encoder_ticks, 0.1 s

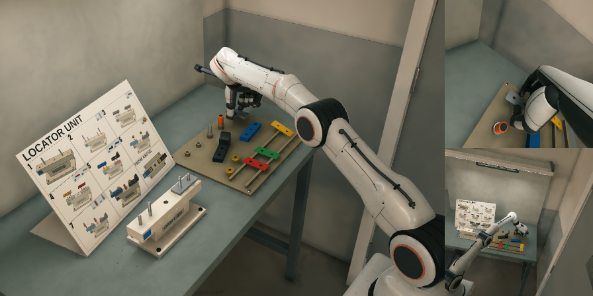R joints 18 64 34 -57 78 54, 828 -356 25, 6 1 -100, 14 -99 0, 13, tips 24 42 155, 25 89 156, 9 64 89, -15 61 80, -31 59 72. Torso joints 455. Camera -33 748 882, 52 -62 -58, -76 -65 0
2250,2779,2431,1399,2931,2660,13,24,42,155,25,89,156,9,64,89,-15,61,80,-31,59,72,455

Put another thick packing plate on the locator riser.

2252,2750,2480,1402,2910,2679,0,26,59,147,27,73,149,9,64,89,-15,62,79,-30,59,73,455
